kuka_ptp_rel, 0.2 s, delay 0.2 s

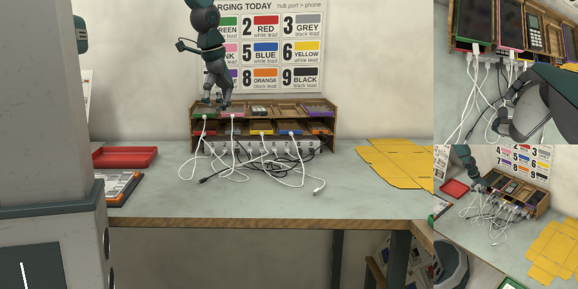R joints 71 44 119 3 -18, 203 -395 989, -30 29 -91, 52 -75 -41, 8, tips 17 31 106, 18 64 108, 6 43 74. Torso joints 854. Base. Camera -742 -262 1178, 95 -14 -29, -15 -99 -3

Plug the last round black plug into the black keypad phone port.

PTP_REL {A1 0.33, A2 1.01, A3 -2.44, A4 4.79, A5 -6.54}
GRIP(7.8)
